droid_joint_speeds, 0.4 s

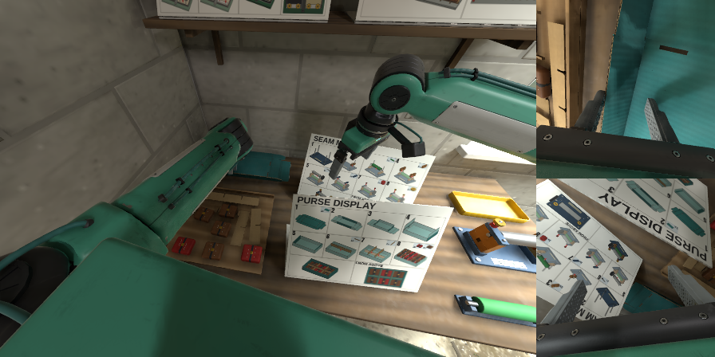R joints 97 32 -81 113 93 -97 32, 511 -85 1204, 14 2 -99, -76 65 -9, 110. L joints 83 -5 125 39 55 90 70, 660 370 898, -49 -7 -87, 86 12 -49, 54. Torso joints 740. Base. Head 17 49. Camera 124 20 1529, 63 20 -75, 29 -96 0

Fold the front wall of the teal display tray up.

[0.00, 0.00, 0.00, 0.00, 0.00, 0.00, 0.00, 0.00, -0.01, 0.01, 0.00, -0.03, 0.00, 0.02, 0.01, 0.56, 0.000, 0.000, 0.000, 0.000, 0.00, 0.00]
